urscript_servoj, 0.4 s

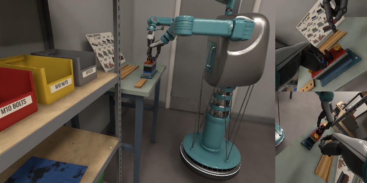R joints 105 41 -94 79 116 -69 -47, 553 -186 1013, -1 -12 -99, 16 98 -12, 0, tips 32 78 95, 29 110 122, 6 40 64. L joints 101 17 -98 106 48 -77 88, 520 -9 973, 9 -1 -100, -98 16 -9, 12, tips 14 -34 125, 24 -60 126, 7 -61 126. Torso joints 288. Base. Camera 473 1230 1210, 11 -92 -37, -99 -13 3
servoj([1.8275, 0.7170, -1.6466, 1.3815, 2.0264, -1.2005, -0.8163]) # right
rq_move(255) # right
set_thumb([0.032, 0.078, 0.095]) # right
set_index([0.029, 0.110, 0.122]) # right
set_middle([0.006, 0.040, 0.064]) # right
servoj([1.7599, 0.2907, -1.7173, 1.8457, 0.8327, -1.3499, 1.5331]) # left
rq_move(223) # left
set_thumb([0.014, -0.034, 0.125]) # left
set_index([0.024, -0.060, 0.126]) # left
set_middle([0.007, -0.061, 0.126]) # left
set_torso([0.288])
set_base([0.000, 0.000, 0.0000])

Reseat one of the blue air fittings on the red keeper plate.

set_index([0.029, 0.110, 0.121]) # right
set_middle([0.006, 0.039, 0.065]) # right
servoj([1.7660, 0.2917, -1.7109, 1.8472, 0.8418, -1.3544, 1.5282]) # left
rq_move(220) # left
set_thumb([0.015, -0.033, 0.125]) # left
set_index([0.024, -0.061, 0.125]) # left
set_middle([0.007, -0.060, 0.126]) # left
